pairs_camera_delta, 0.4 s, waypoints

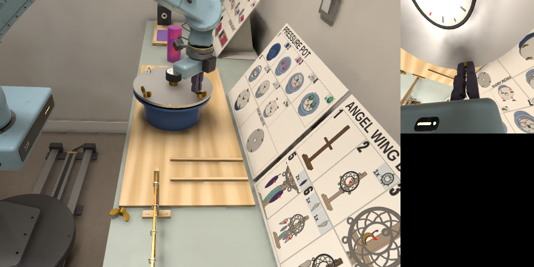R -9 -126 828, -8 79 61, 62 -44 65, 3. Base. Camera 549, 8 -79 -60

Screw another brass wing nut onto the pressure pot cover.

position x=+0 y=-1 z=+1 rotation rx=-0.5 ry=+4.4 rz=+3.9 grip=-3 | base forward=+0 left=+0 turn_left=+0.0
